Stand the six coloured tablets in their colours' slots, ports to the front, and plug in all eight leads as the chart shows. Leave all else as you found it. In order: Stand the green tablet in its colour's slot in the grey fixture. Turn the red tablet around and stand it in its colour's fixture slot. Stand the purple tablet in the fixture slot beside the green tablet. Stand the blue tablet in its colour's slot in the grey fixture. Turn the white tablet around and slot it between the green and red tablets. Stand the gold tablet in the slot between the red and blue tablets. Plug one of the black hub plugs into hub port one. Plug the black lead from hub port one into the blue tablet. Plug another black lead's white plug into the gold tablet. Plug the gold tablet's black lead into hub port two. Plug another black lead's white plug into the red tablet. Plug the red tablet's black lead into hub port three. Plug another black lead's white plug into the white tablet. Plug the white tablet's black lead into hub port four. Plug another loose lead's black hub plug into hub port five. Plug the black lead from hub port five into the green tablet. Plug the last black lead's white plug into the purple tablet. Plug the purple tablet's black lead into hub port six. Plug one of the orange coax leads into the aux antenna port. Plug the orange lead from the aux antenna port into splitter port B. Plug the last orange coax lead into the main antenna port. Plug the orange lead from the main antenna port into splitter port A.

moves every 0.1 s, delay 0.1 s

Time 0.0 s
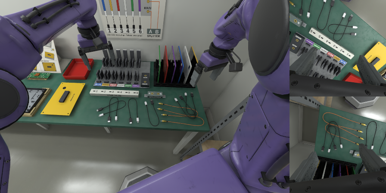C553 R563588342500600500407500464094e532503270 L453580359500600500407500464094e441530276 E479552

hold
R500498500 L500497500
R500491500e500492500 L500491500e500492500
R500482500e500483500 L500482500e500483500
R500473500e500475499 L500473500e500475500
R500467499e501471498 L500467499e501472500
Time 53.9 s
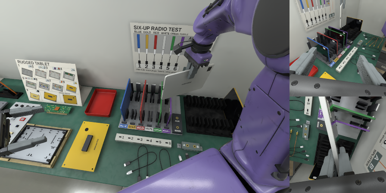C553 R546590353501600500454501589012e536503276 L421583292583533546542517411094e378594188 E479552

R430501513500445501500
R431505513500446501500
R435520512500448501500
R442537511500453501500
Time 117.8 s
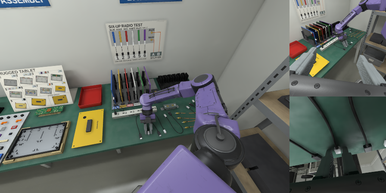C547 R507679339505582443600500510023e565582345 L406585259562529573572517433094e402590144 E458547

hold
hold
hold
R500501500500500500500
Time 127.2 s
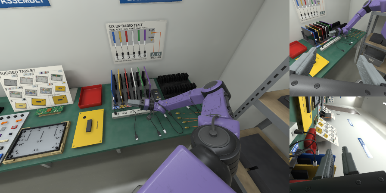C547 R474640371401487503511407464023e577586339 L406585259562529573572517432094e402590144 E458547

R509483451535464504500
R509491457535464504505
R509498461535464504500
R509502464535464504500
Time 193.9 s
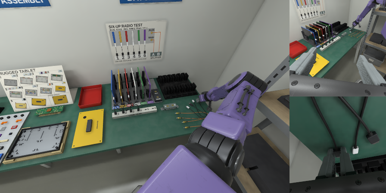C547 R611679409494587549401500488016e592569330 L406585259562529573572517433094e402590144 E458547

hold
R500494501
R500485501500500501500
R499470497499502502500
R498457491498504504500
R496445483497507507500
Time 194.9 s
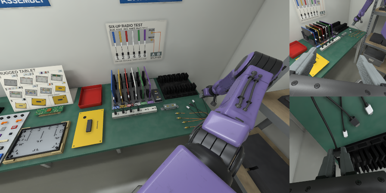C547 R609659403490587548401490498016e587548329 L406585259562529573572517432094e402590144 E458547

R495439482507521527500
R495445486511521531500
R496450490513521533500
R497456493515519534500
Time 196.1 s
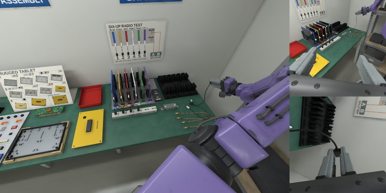C547 R606614395463530588469407519015e599533301 L406585259562529573572517432094e402590144 E458547

R501461499519513534500
R500461499520513534500
R501462498520512534500
R500464497520512534500
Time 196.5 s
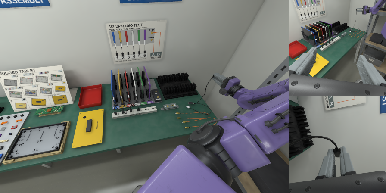C547 R606602395471499596505400501015e603536294 L406585259562529573572517432094e402590144 E458547

R499465496519511535500
R497467494519510535500
R495468492519509535500
R494469490519509535500
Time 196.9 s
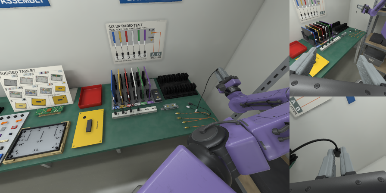C547 R606593394485475596536408481015e606540290 L406585259562529573572517432094e402590144 E458547

R494470490518508535500
R494473490517508535500
R494476490516507532500
R494482492513505526500
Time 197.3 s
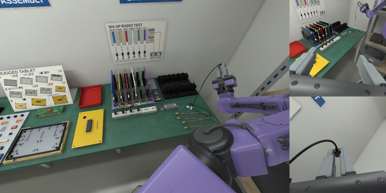C547 R604583391507455589563433461015e610546286 L406585259562529573572517432094e402590144 E458547

R495487494509504519500
R497493497506502511500
hold
hold
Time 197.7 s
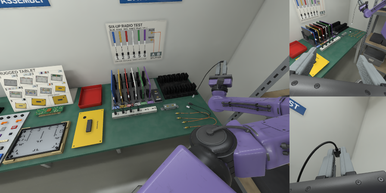C547 R602578389523449583574455451015e612551285 L406585259562529573572517432094e402590144 E458547

hold
hold
hold
hold
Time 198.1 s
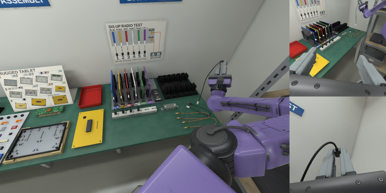C547 R602578389524448582575457450015e612552285 L406585259562529573572517433094e402590144 E458547

hold
hold
hold
hold
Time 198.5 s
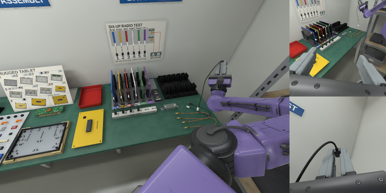C547 R602578389524448582575457450015e612552285 L406585259562529573572517433094e402590144 E458547

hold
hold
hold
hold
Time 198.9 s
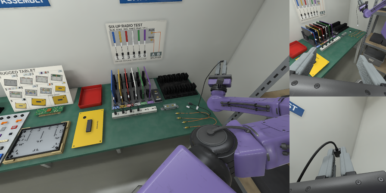C547 R602578389524448582575457450015e612552285 L406585259562529573572517433094e402590144 E458547

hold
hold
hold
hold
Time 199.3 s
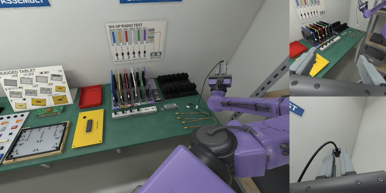C547 R602578389524448582575457450015e612552285 L406585259562529573572517433094e402590144 E458547

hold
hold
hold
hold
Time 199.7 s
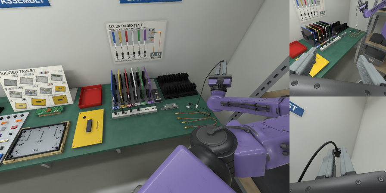C547 R602578389524448582575457450015e612552285 L406585259562529573572517433094e402590144 E458547

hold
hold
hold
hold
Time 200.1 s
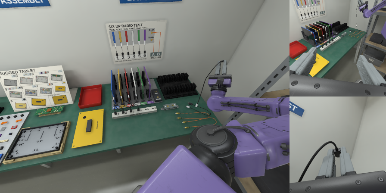C547 R602578389524448582575457450015e612552285 L406585259562529573572517433094e402590144 E458547

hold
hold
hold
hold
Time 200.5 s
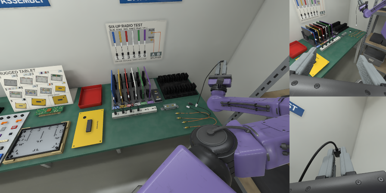C547 R602578389524448582575457450015e612552285 L406585259562529573572517433094e402590144 E458547

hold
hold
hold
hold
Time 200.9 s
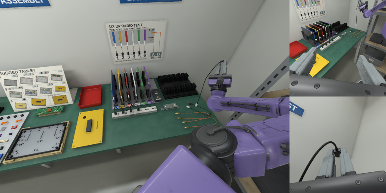C547 R602578389524448582575457450015e612552285 L406585259562529573572517433094e402590144 E458547

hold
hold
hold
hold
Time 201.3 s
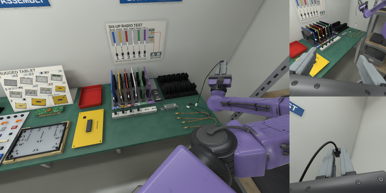C547 R602578389524448582575457450015e612552285 L406585259562529573572517433094e402590144 E458547

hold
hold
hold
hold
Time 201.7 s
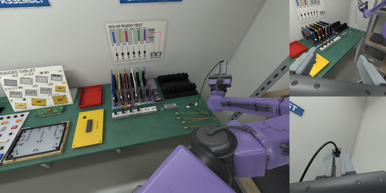C547 R602578389524448582575457450015e612552285 L406585259562529573572517433094e402590144 E458547

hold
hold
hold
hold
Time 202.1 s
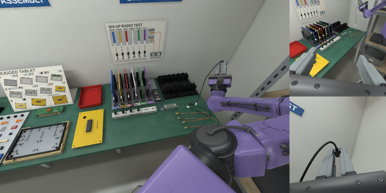C547 R602578389524448582575457450015e612552285 L406585259562529573572517433094e402590144 E458547

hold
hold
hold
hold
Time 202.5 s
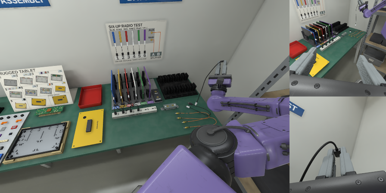C547 R602578389524448582575457450015e612552285 L406585259562529573572517433094e402590144 E458547

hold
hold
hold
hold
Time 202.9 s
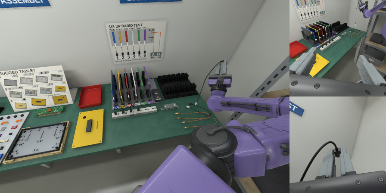C547 R602578389524448582575457450015e612552285 L406585259562529573572517433094e402590144 E458547

R499504501495503501500e498494500
R498509502490505503500e497491500
R496516504482509505500
R494522505476512507500
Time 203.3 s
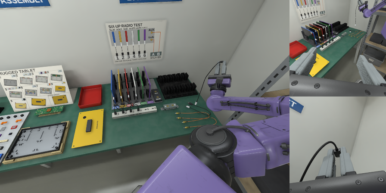C547 R602580389528453584574455450015e611550285 L406585259562529573572517433094e402590144 E458547

R492527504471515508500
R490530503468516510500
R486530502466515512500
R483529501465515515500e498496506
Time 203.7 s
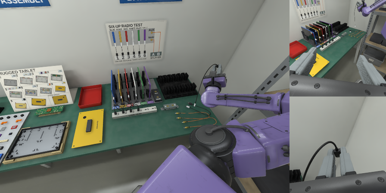C547 R600587391544481588571447453015e611548285 L406585259562529573572517433094e402590144 E458547

R478526500465514517500e498499511
R474523498466513518500e498502516
R468517495466511520500e498506518
R461512491467509521500
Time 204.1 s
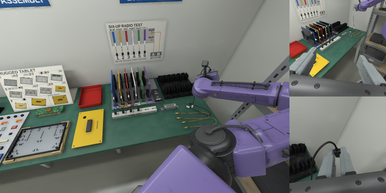C547 R594595391557520580573444462015e610547288 L406585259562529573572517433094e402590144 E458547

R452506486468507524500
R444502482470505527500
R437499481474503530500
R433498481479501532500e497518526
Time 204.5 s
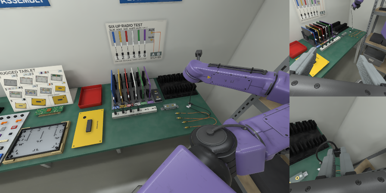C547 R580597387553558562584453473015e610550294 L406585259562529573572517433094e402590144 E458547

R431497481484501535500e498521523
R431497480489501537500e500524517
R435495478492502539500e501525510
R440492477494503539500
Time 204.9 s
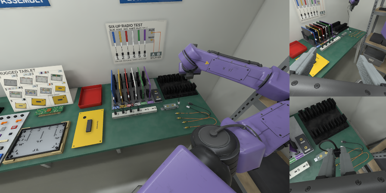C547 R559596381527582550596482478015e609556301 L406585259562529573572517433094e402590144 E458547

R448490475495505540500
R456490472496506540500
R464492469494508540500
R471495465492509538500
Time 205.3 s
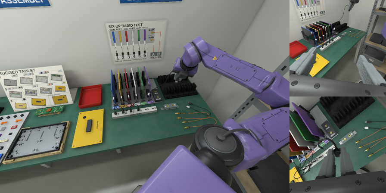C547 R543593374493589546594521473015e611564300 L406585259562529573572517432094e402590144 E458547

R480501462487509535500
R487505462484508530500
R493509466483506524500e504522471
R496509473485504517500
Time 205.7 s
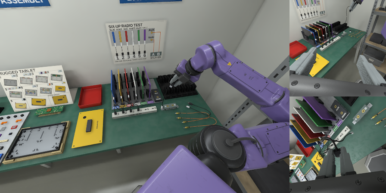C547 R536593362465586537579548462015e614574291 L406585259562529573572517432094e402590144 E458547

R499507482489502510500
hold
R500502497497501502500
hold
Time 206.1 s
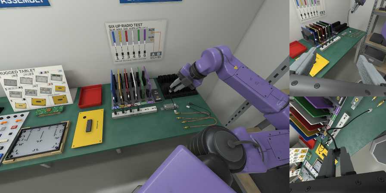C547 R536595357456585528572552454015e615578286 L406584259562529573572517432094e402590144 E458547

hold
hold
hold
hold
